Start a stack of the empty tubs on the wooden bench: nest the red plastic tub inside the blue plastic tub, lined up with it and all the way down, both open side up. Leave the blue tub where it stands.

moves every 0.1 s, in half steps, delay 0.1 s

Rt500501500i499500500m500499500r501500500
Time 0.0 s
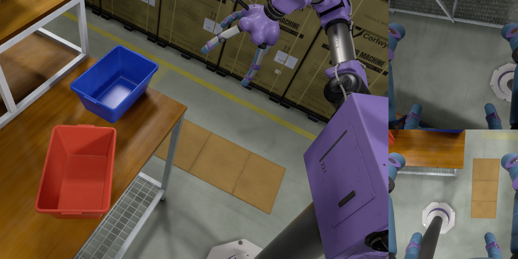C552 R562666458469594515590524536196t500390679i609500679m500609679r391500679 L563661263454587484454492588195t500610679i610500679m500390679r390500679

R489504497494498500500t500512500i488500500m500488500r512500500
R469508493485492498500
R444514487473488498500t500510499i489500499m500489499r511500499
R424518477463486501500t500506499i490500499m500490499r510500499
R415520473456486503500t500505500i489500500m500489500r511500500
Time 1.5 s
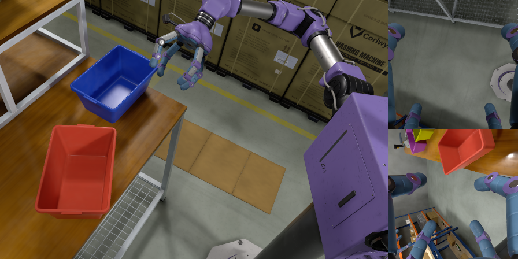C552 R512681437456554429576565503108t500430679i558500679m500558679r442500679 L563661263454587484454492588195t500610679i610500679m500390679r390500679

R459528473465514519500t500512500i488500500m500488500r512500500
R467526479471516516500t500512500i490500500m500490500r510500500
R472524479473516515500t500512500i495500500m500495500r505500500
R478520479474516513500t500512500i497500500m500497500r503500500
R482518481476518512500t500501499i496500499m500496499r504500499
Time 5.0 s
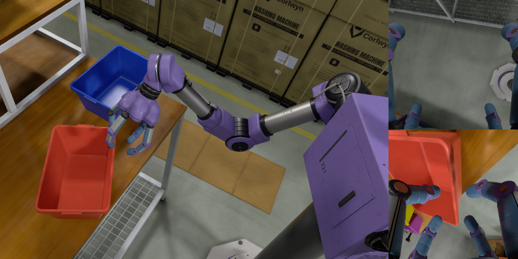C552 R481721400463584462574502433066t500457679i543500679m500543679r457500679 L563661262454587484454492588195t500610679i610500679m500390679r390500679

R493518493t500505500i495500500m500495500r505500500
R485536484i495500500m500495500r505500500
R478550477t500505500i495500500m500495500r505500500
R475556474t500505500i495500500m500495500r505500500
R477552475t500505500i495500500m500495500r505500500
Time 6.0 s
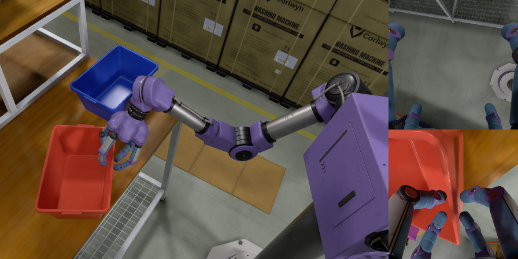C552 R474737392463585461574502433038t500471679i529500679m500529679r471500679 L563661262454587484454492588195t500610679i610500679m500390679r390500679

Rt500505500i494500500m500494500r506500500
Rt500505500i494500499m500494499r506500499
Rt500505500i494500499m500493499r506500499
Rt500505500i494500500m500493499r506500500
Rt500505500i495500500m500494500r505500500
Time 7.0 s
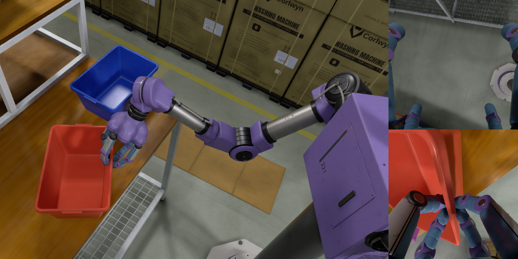C552 R474738392463584461574502433014t500481679i513500679m501515681r483499679 L563661263454587484454492588195t500610679i610500679m500390679r390500679

Ri494500499m499492498r500501500
Rt500505498i491500495m499488494r508501496
Rt500516491i477501483m499473482r523501486
Rt500525484i465501471m499461469r536501475
Rt500526482i462501468m499459465r536502472
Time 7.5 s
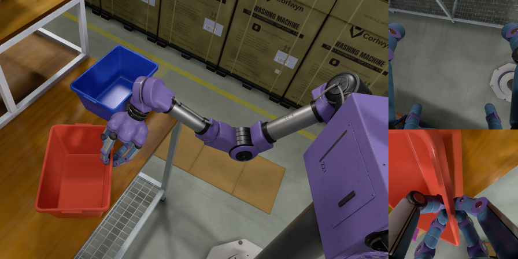C552 R474738392463585462574502433008t500483677i509499678m501510680r486497677 L563661263454587484454492588195t500610679i610500679m500390679r390500679

Rt500524484i463500469m500460466r532505475
Rr532506475
hold
R500494500r532507476
R501486499
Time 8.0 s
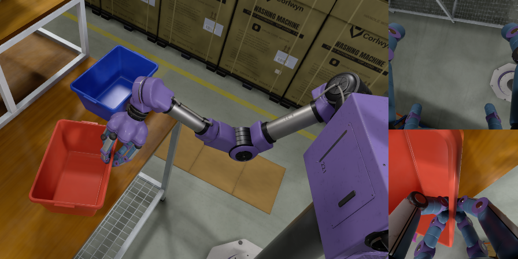C552 R474738392463585462574502433005t500486676i508500677m499510679r488496676 L563661263454587484454492588195t500610679i610500679m500390679r390500679

R502472496
R500458494500500503500
R502440496501500504500
R503428497503500506500t500521485r532508475
R501420501503500506500
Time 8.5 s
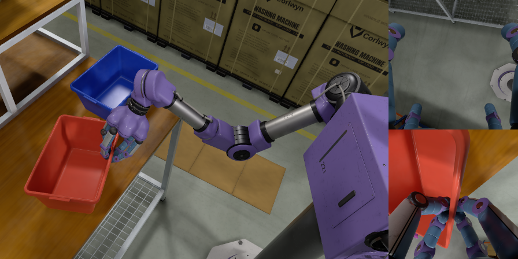C552 R474727391462585462574503433004t500486676i508502677m497510679r488495676 L563661263454587484454492588195t500610679i610500679m500390679r390500679

R501420504501500507500
R500430508501500507500
R500450508501500507500r532509475
R498470507
R500486503
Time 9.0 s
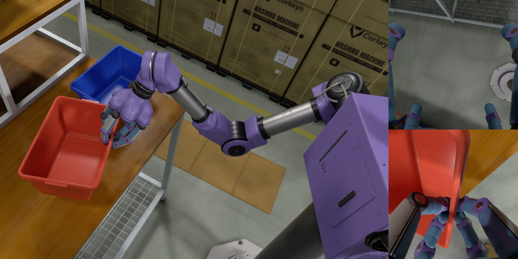C552 R474711393458583464574508433004t500486676i508502677m497510679r488495676 L563661262454587484454492588195t500610679i610500679m500390679r390500679

hold
hold
R500484506501498504500
R499468514503496506500
R498444527503492509500r532511475
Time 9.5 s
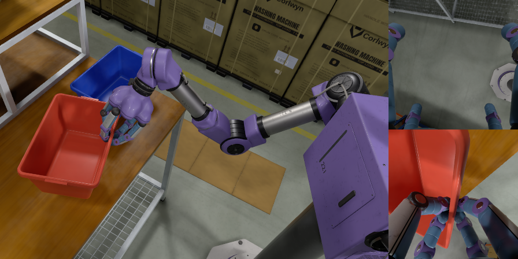C552 R474708394457583464574510434004t500486676i508502677m497510679r488495676 L563661263454587484454492588195t500610679i610500679m500390679r390500679

R499428540504490510500
R501418559505492512500
R507420578502498511500t500520486
R515438595498506507500
R522460606497514503500
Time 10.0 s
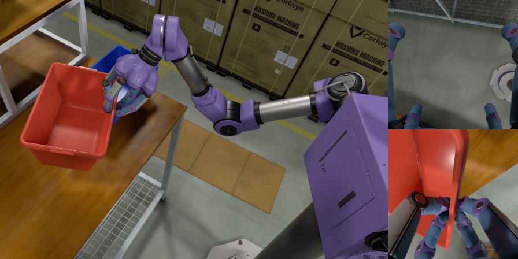C552 R474689409452581465576518438004t500486676i508502677m497510679r488496676 L563661263454587484454492588195t500610679i610500679m500390679r390500679

R526480610496520498500
R529490610496524496500
R529496610497524494500
R530498609499524496500
R531500610500522497500
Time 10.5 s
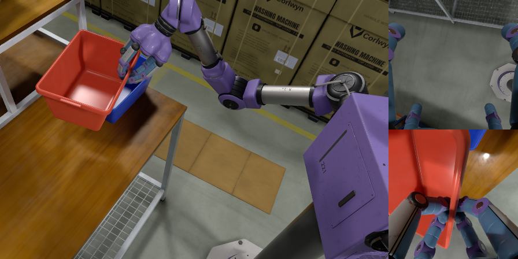C552 R481685438449582473563514424004t500486676i508502677m497510679r488496676 L563661263454587484454492588195t500610679i610500679m500390679r390500679

R531498610500522497500t500519487r532512475
R531498610500522500500
R530500606501524501500
R528498597504520504500
R521498581507514507500
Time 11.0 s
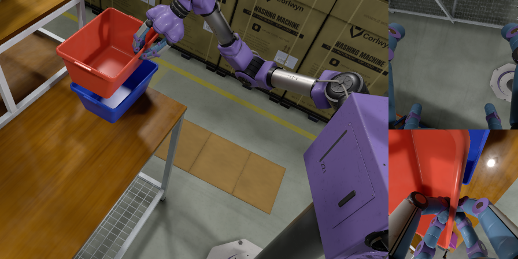C552 R489685467446583484546513412004t500486676i508502677m497510679r488496676 L563661263454587484454492588195t500610679i610500679m500390679r390500679

R516498559508510506500
R511498539507506504500
R504496519
R501498507
hold
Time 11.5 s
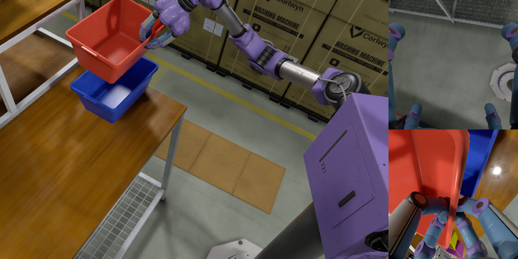C552 R492685479443582491540518410004t500486676i508502677m497510679r488496676 L563661263454587484454492588195t500610679i610500679m500390679r390500679

Rt500518488r532513474
R500502500
R497518500
R497536500500500500500
R494560500500500497500
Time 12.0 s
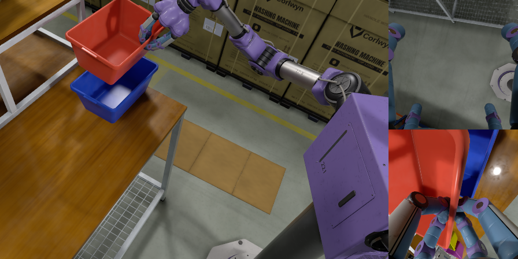C552 R492688479443582491540518410004t500486676i508502677m497510679r488496676 L563661263454587484454492588195t500610679i610500679m500390679r390500679

R493580501499500496500
R493590501497500494500
R496588501499502493500
R494582500499502493500
R496576501497500494500
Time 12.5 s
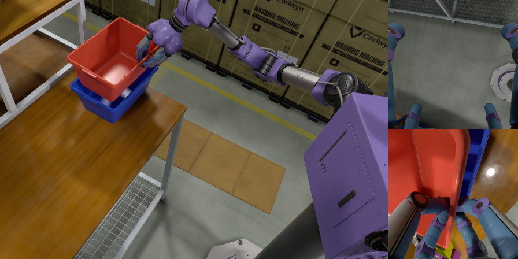C552 R491710479449585490540514410004t500486676i508502677m497510679r488496676 L563661263454587484454492588195t500610679i610500679m500390679r390500679

R496566501497500497500t500517489r532514474
R497556503500500497500
R496544501500500497500
R497536500499500499500
R500524500
